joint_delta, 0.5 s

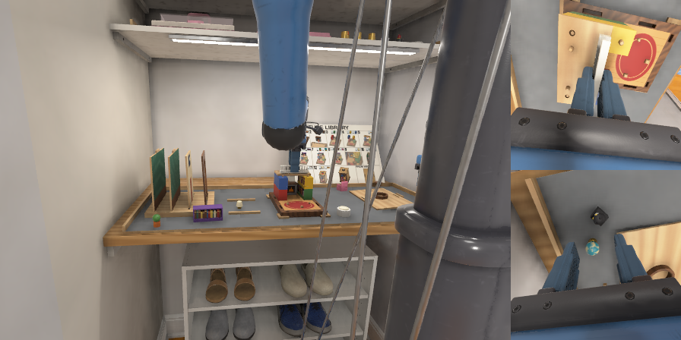R joints 30 -1 103 0 -103 -30, 381 -390 70, 0 1 -100, 0 100 1, 47. L joints -22 16 93 0 -109 111, 494 49 131, -1 0 -100, -100 1 1, 12. Torso joints 841. Base. Camera -384 322 328, 96 -15 -22, -15 -99 2

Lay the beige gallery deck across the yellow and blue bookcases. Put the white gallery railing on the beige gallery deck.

R499500499500500500500 L500498494500509500497 B500500500
